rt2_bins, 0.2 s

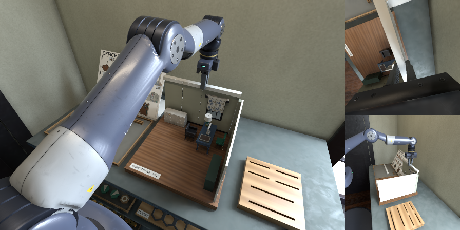R 728 -92 262, 0 0 -100, 100 -4 0, 19. Base. Camera 60 -215 660, 71 28 -65, 37 -93 1

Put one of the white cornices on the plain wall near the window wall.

0 128 127 128 128 128 128 230 128 128 128
